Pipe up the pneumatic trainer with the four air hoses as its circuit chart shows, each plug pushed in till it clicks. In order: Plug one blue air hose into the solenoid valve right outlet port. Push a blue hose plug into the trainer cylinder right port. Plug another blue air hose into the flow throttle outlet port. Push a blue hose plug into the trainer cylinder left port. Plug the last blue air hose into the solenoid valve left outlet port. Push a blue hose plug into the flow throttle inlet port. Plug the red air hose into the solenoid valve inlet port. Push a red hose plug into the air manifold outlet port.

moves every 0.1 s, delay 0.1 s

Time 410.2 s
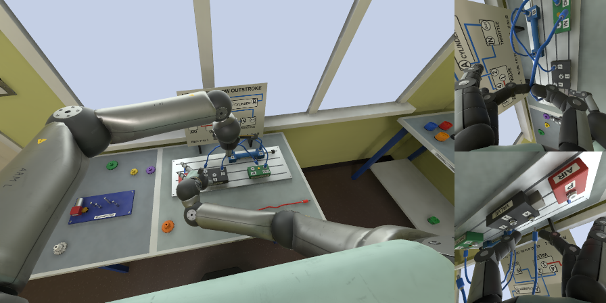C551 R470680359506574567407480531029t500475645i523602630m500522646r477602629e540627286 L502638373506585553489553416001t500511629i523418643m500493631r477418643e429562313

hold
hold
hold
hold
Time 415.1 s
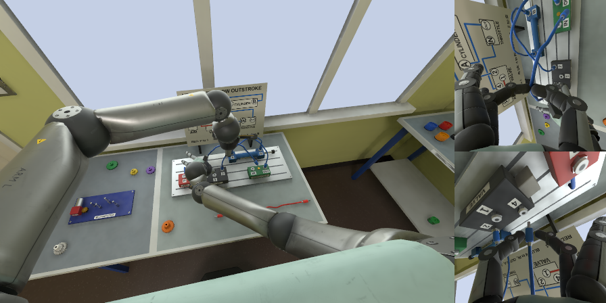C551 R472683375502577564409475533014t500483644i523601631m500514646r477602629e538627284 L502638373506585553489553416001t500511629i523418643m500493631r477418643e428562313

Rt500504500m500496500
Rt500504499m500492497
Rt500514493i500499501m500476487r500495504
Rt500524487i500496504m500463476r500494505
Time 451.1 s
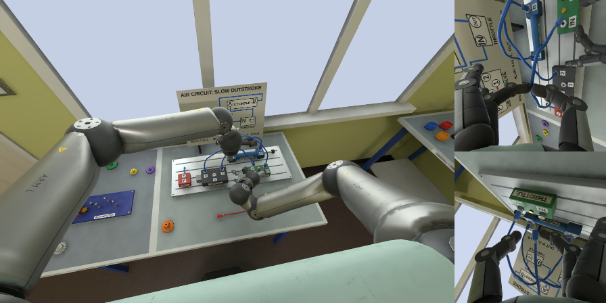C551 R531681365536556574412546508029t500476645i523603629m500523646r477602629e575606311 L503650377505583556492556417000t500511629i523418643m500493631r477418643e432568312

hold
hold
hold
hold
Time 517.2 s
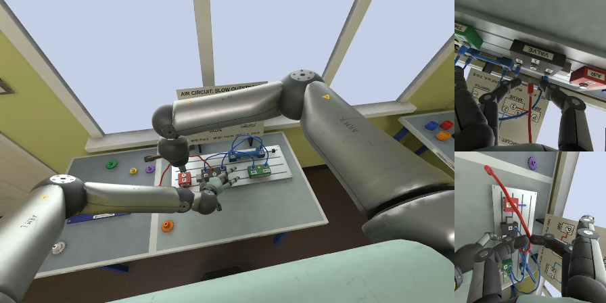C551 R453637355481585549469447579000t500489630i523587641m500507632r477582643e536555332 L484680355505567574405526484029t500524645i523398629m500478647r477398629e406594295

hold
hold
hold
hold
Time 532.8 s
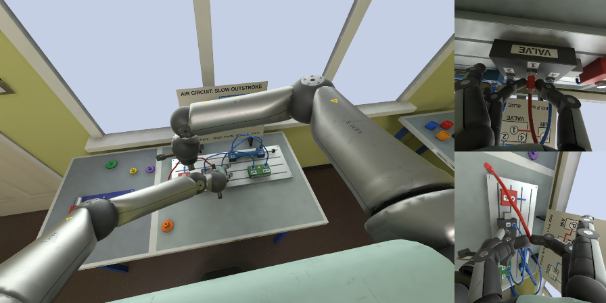C551 R459643360481585549469447579000t500489630i523587641m500507632r477582643e543559333 L484689369491576564401503483012t500517644i523421644m500487646r477422645e419610287

Lt500507500i500492496m500492500r500492496
Lt500510500i500486492m500489500r500486492
Lt500507501i500486492m500492501r500485491
Lt500503501i500487491r500487491
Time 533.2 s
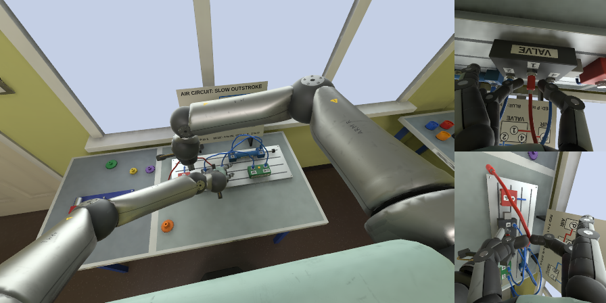C551 R459643360481585549469447579000t500489630i523587641m500507632r477582643e543559333 L484689369491576564401503483028t500524644i523409638m500478646r477410639e419610287

Li500489492r500489492
Lt500499500r500492493
Li500496496
hold
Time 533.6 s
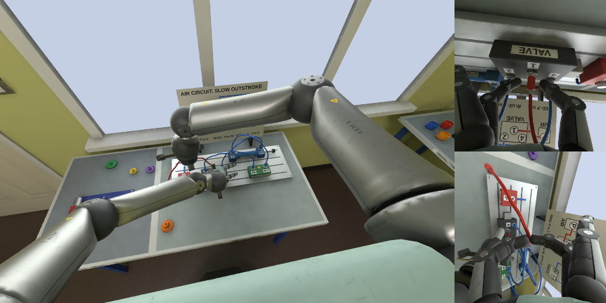C551 R459643360481585549469447579000t500489630i523587641m500507632r477582643e543559333 L484689369491576564401503483030t500525645i523398630m500477647r477400632e419610287

Li500499499
Li500498498r500498498
Lr500495496
R501499500 L501498496i500496496
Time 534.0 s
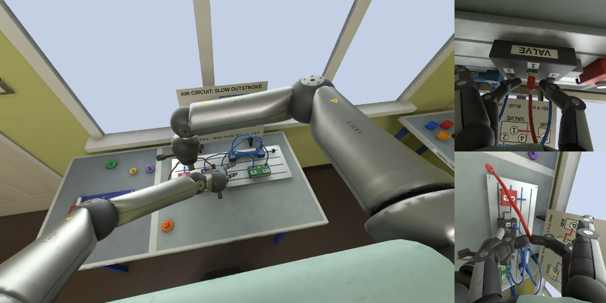C551 R459643360481585549469447579000t500489630i523587641m500507632r477582643e543559333 L484689369491576564401503483030t500524645i523401633m500477647r477402634e419610287

R502499501 L502496490i500497498
R503499503501502501500 L502494483500501500500
R503499504501503501500 L501492478500502501500i500496496
R504499504501503500500 L497491475500504502500i500498498
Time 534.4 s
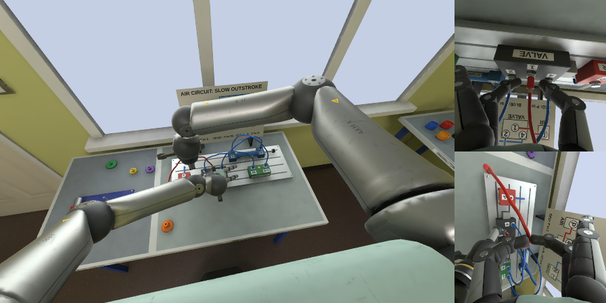C551 R460643362481584550471446579000t500489630i523587641m500507632r477582643e544559333 L484687363492576564401502485029t500524645i523399631m500477647r477398630e415610285

R504499504501502500500 L490490476500506502500
R504500504501502500500 L485490479500508502500
R505500505501503500500 L481490482499508502500
R505499505501503500500 L479491484499509503500
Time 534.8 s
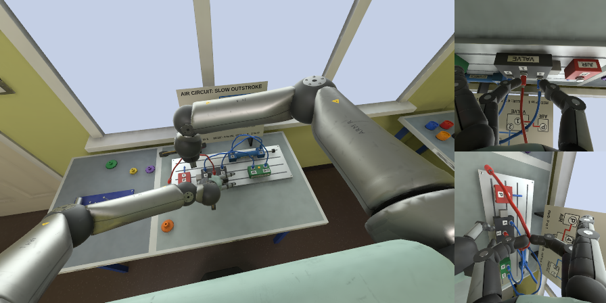C551 R462643364483584552474445579000t500489630i523587641m500507632r477582643e544559333 L478683354496577564400499495029t500524645i523398629m500477647r477398630e403607282

R504499505501503501500 L479492487500509503500
R504499505501503501500e500498500 L479494488500510503500
R505499505501502500500 L479495489499510503500
R505499505501502500500 L478495489499510503500
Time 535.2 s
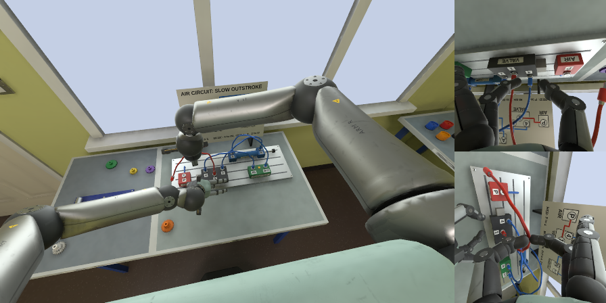C551 R464643367485583554477444580000t500489630i523587641m500507632r477582643e545559333 L469681349502577564401495510029t500524645i523398629m500477647r477398630e391601280

R505500505501503500500 L479495490499510503500
R505499504501503500500 L479496491499510503500
R504499503 L479495492500510503500
R503499501501501501500 L479496492500509503500
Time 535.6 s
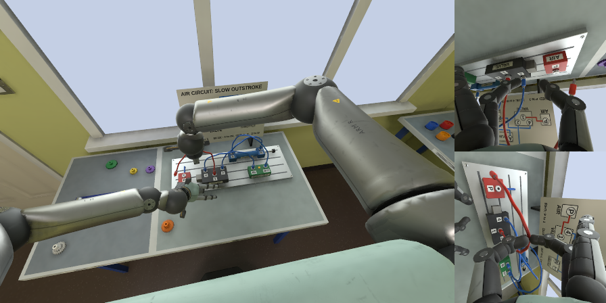C551 R466643369487582555480443580000t500489630i523587641m500507632r477582643e545559333 L460679345509578562404491525029t500524645i523398629m500477647r477398630e381594276

L480496493500509503500
R501499499 L480497493499510503500
L480495495499510503500
L481496497499510503500
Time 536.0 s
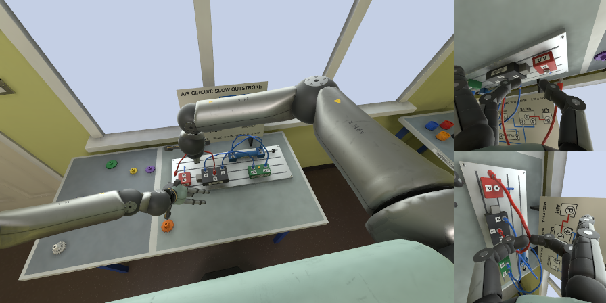C551 R466643370486582556481442580000t500489630i523587641m500507632r477582643e546559333 L451677343514579560409487539029t500524645i523398629m500477647r477398630e374587271

L481496499499510503500
L480495502500510503500
L480494506500510503500
L481494510499510503500
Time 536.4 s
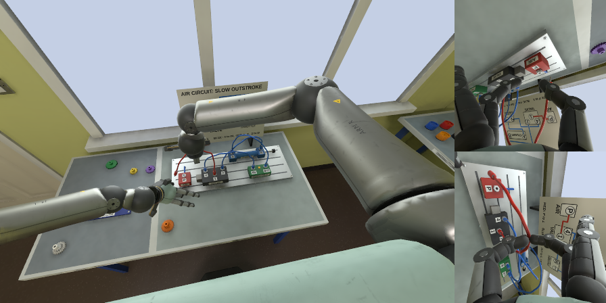C551 R466643370486582556481442580000t500489630i523587641m500507632r477582643e546559333 L442676344519580557416483552029t500524645i523398629m500477647r477398630e368581267

L481495513499510502500e496486503
L482496513499509502500
L487496510500506502500
L493497505500504502500
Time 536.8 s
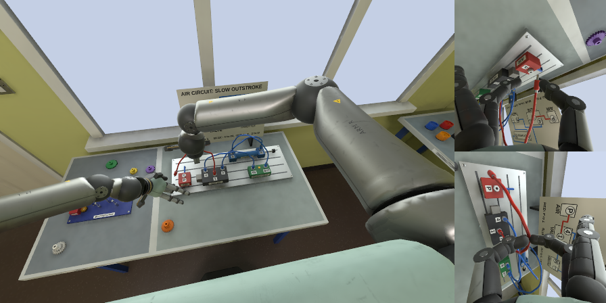C551 R466643369486582556481443580000t500489630i523587641m500507632r477582643e546559333 L435674349524581554424481562029t500524645i523398629m500477647r477398630e367576267

L498498501
L501499499500500500500
hold
hold
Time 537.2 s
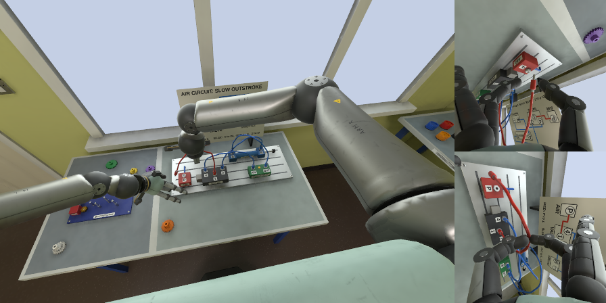C551 R466643369486582556481442579000t500489630i523587641m500507632r477582643e546559333 L434674350524581553425481564029t500524645i523398629m500477647r477398630e367576268

hold
hold
hold
R502499498
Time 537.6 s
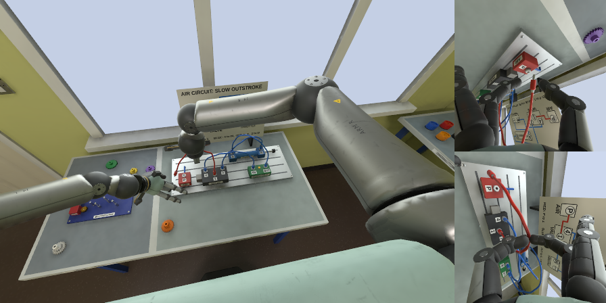C551 R466643370486582556481442580000t500489630i523587641m500507632r477582643e546559333 L434674350524581553425481563029t500524645i523398629m500477647r477398630e367576267

R502499497 L502500500
hold
L501499499
hold
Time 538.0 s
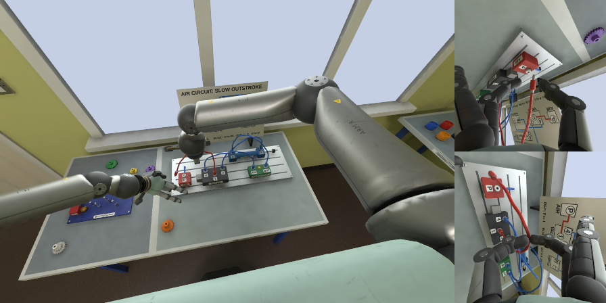C551 R466643369486582556481442579000t500489630i523587641m500507632r477582643e546559333 L434674350524581553425481563029t500524645i523398629m500477647r477398630e367576268

hold
hold
hold
hold
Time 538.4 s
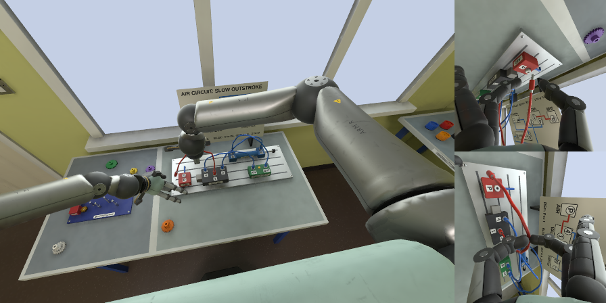C551 R466643369486582556481442580000t500489630i523587641m500507632r477582643e546559333 L434674350524581553425481563029t500524645i523398629m500477647r477398630e367576268

hold
hold
hold
L502499502500500501500
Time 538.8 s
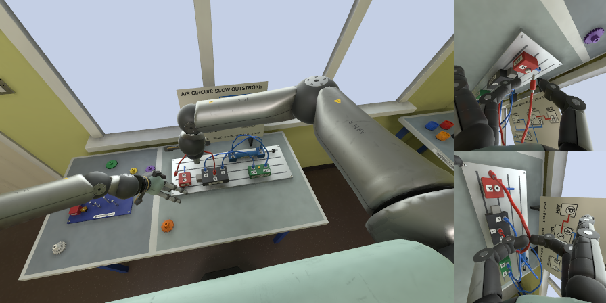C551 R466643369486582556481442580000t500489630i523587641m500507632r477582643e546559333 L434674350524581553425481563029t500524645i523398629m500477647r477398630e367576268

L503500505
L505500509500500502500
L506501510500500503500
L506501511500499503500
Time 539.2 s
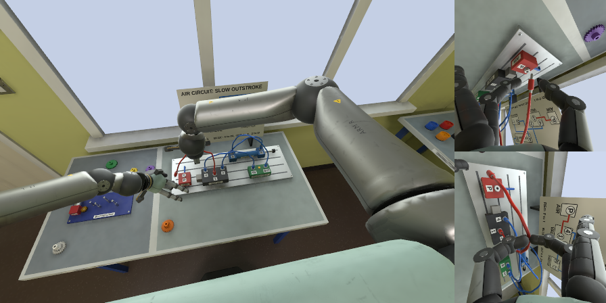C551 R466643369486582556481442580000t500489630i523587641m500507632r477582643e546559333 L435675354522582553426479564029t500524645i523398629m500477647r477398630e369577271

L506501511500499502500
L507501511500500502500
L507502510500500502500
L507502509
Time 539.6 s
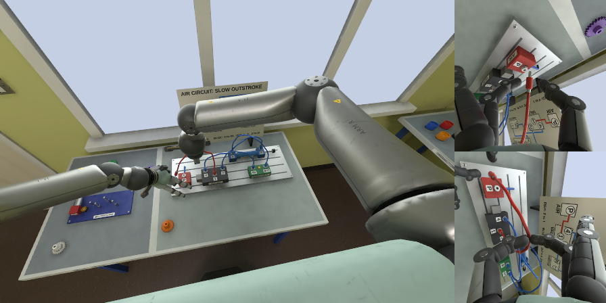C551 R466643369486582556481442580000t500489630i523587641m500507632r477582643e546559333 L438676358519583553426477563029t500524645i523398629m500477647r477398630e373578276

L507503508
L507502506
L505501504
L503500502
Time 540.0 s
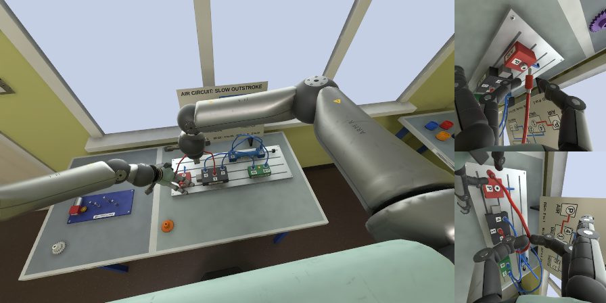C551 R466643369486582556481442580000t500489630i523587641m500507632r477582643e546559333 L440677362519583553426477563029t500524645i523398629m500477647r477398630e376580279

hold
hold
hold
hold
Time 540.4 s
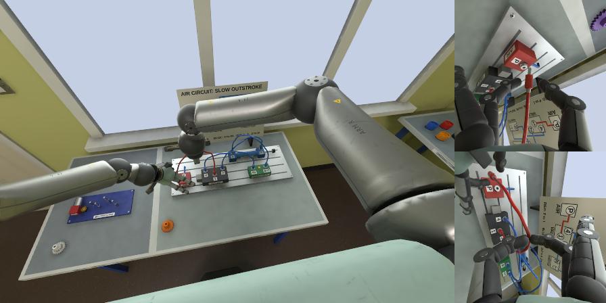C551 R466643369486582556481442579000t500489630i523587641m500507632r477582643e546559333 L440677362519583553426477563029t500524645i523398629m500477647r477398630e376580279

hold
hold
hold
hold
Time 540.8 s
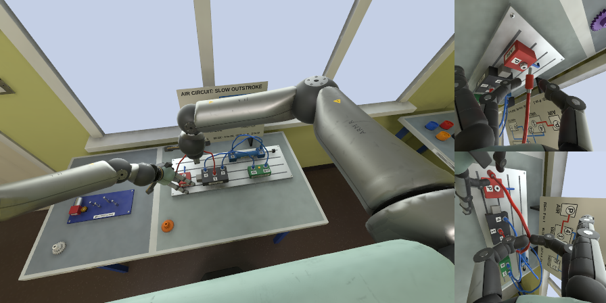C551 R466643369486582556481442580000t500489630i523587641m500507632r477582643e546559333 L440677362519583553426477563029t500524645i523398629m500477647r477398630e376580279

hold
hold
hold
hold
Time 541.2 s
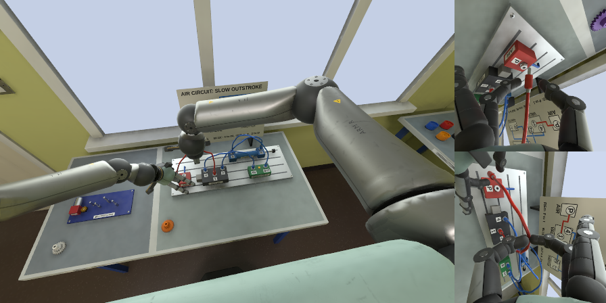C551 R466643369486582556481442580000t500489630i523587641m500507632r477582643e546559333 L440677362519583553426477563029t500524645i523398629m500477647r477398630e376580279

hold
hold
hold
hold
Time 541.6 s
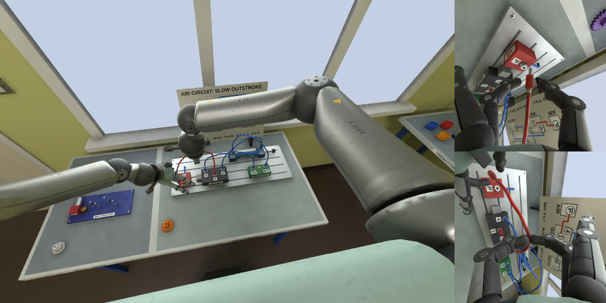C551 R466643369486582556481442580000t500489630i523587641m500507632r477582643e546559333 L440677362519583553426477563029t500524645i523398629m500477647r477398630e376580279

hold
hold
hold
hold
hold
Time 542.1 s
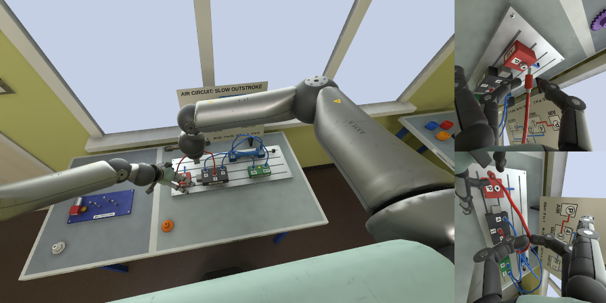C551 R466643369486582556481442580000t500489630i523587641m500507632r477582643e546559333 L440677362519583553426477563029t500524645i523398629m500477647r477398630e376580279

hold
hold
hold
hold
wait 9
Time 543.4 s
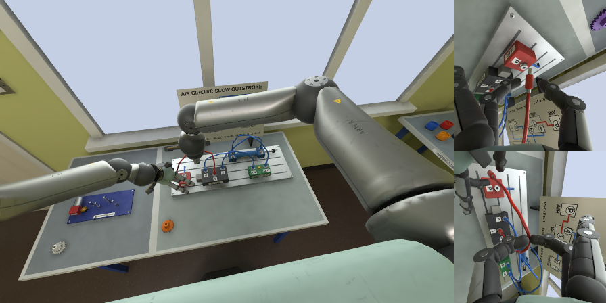C551 R466643369486582556481442580000t500489630i523587641m500507632r477582643e546559333 L440677362519583553426477563029t500524645i523398629m500477647r477398630e376580279

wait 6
L502500498t500497500m500504500
L502500496t500495500m500505500
Lm500506500
Lt500496500m500506500
Lt500496500m500506500
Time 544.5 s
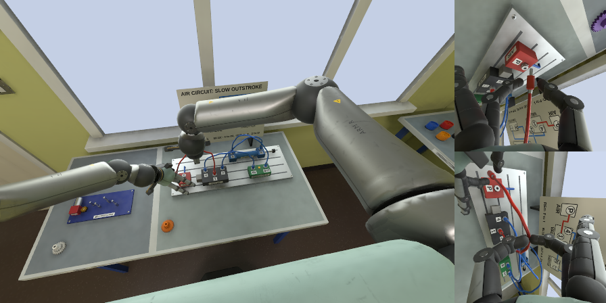C551 R466643369486582556481442580000t500489630i523587641m500507632r477582643e546559333 L440678361519583553426477563020t500520645i523398629m500482647r477398630e376580279

Lt500496500m500506500
Lt500496500m500506500
Lt500496500m500506499
Lt500495498m500509496
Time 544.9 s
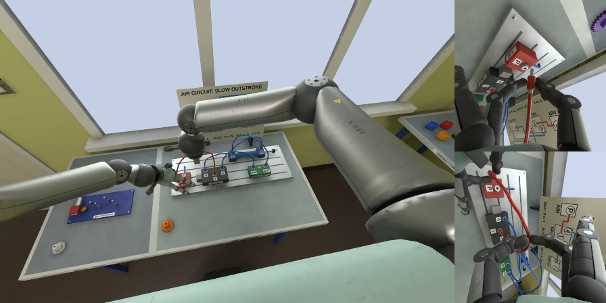C551 R466643369486582556481442580000t500489630i523587641m500507632r477582643e546559333 L440678361519583553426477563011t500517645i523398629m500488647r477398630e376580279

Lt500484493i500505504m500524487r500502502
Lt500475486i500506505m500537475r500505504
Lt500472484i500506505m500540471r500508506
Li500506505m500540472r500507505
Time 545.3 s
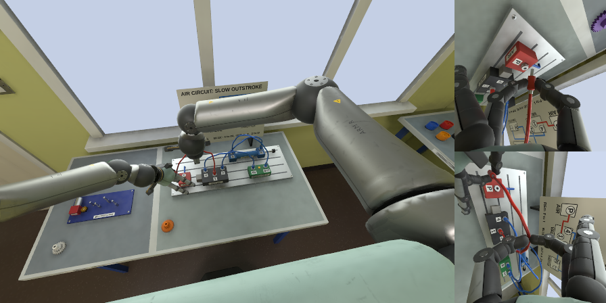C551 R466643369486582556481442580000t500489630i523587641m500507632r477582643e546559333 L440678361519583553426477563007t500515644i523402633m500490646r477402633e376580279

Li500506505r500507505
Lt500474486i500507505r500507504
R501499499 L502499500501500499500i500507504r500507504
R500500500 L502500501501500497500r500507504
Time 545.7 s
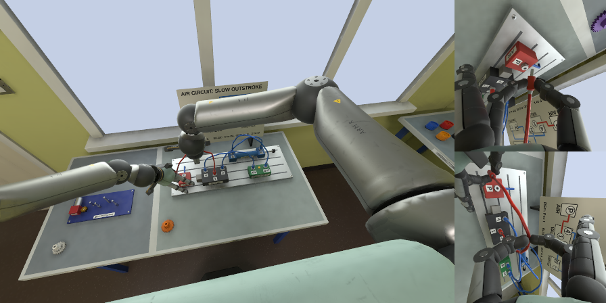C551 R466643369486582556481442580000t500489630i523587641m500507632r477582643e546559333 L440678361519583553426477563007t500514644i523410639m500490646r477411639e376580278

R499501499 L502501502501500495500i500505503r500507504
R499501499 L502500503502501493500i500507504r500507504
R499501499 L502501503502501493500
R498502499 L502501503502501493500r500504502
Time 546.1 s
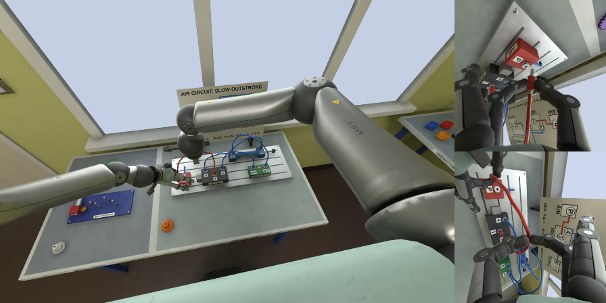C551 R465644369486582556481442580000t500489630i523587641m500507632r477582643e545560333 L441678363526580555425482563007t500514644i523417643m500490646r477419644e375582276

R499502499 L502502503502501493500
R499501499 L503502503502501493500
R499501499 L504502503502500493500
R499501499 L504502502502500493500
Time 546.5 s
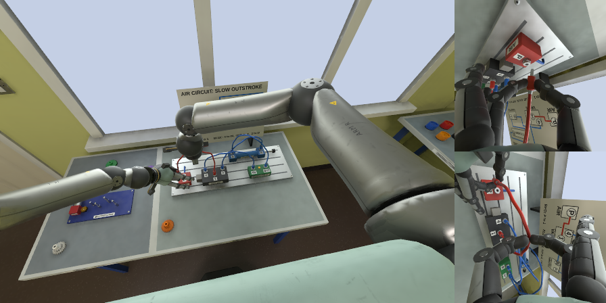C551 R464645369486582556481443580000t500489630i523587641m500507632r477582643e544560333 L442679364535575556424488564007t500514644i523419644m500490646r477422645e375584275

R499502499 L504503502502501493500e503505501
R498502499 L503503503502501493500
R498501500 L504504503502501493500
R499501500 L504504502502501493500
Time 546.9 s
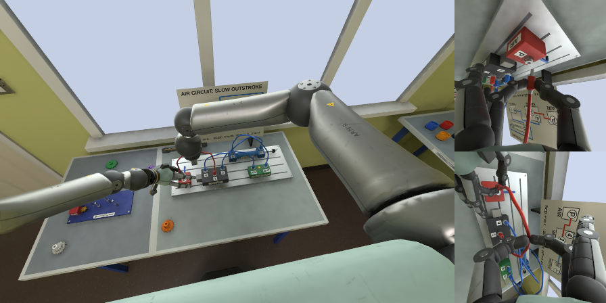C551 R463646369486582556481443580000t500489630i523587641m500507632r477582643e543561332 L443681366543569557423495564007t500514644i523419644m500490646r477422645e375586274

R500501499 L504504501502500493500
R500500499 L505505501502500494500
L505505501502501495500
L504503501502501496500
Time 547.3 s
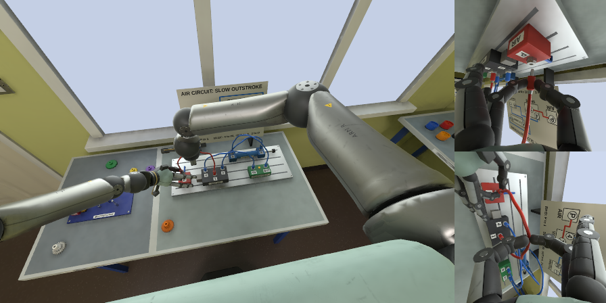C551 R462646370486582556481442579000t500489630i523587641m500507632r477582643e542561332 L445683367550563559424501565007t500514644i523419644m500490646r477422645e377590273

hold
hold
hold
hold
hold
